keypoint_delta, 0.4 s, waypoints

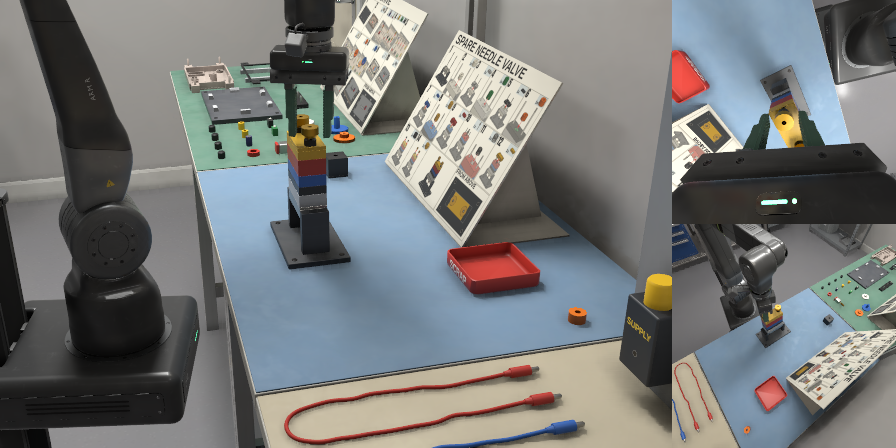R -44 388 1214, -2 100 -1, -99 -2 10, 41. Base. Camera 598, -1 41 91, 100 1 0

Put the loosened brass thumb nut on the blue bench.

R499500499490500473512501531 B500500500
